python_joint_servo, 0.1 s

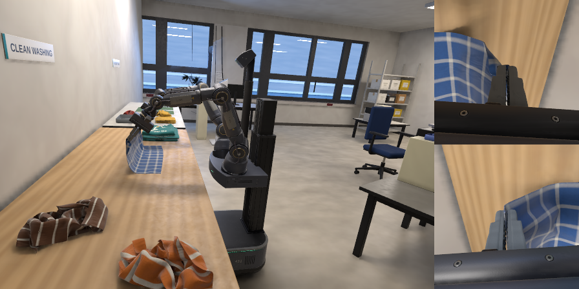R joints 10 28 25 78 -45 49 -65, 640 -227 981, 58 0 -81, -81 -1 -58, 3. L joints -14 26 -15 75 -17 44 -85, 646 252 989, 58 0 -81, 81 1 58, 2. Torso joints 378. Base. Camera 478 1474 1318, -21 -94 -28, -98 20 7
right.servo_j([0.170, 0.481, 0.440, 1.362, -0.792, 0.863, -1.141])
right.gripper.move(0.003)
left.servo_j([-0.246, 0.462, -0.255, 1.308, -0.294, 0.771, -1.477])
left.gripper.move(0.002)
torso.move(0.378)
base.move(0.000, 0.000, 0.000)

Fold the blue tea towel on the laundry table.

right.servo_j([0.157, 0.562, 0.411, 1.311, -0.837, 0.803, -1.119])
right.gripper.move(0.001)
left.servo_j([-0.208, 0.548, -0.244, 1.252, -0.282, 0.701, -1.487])
left.gripper.move(0.000)
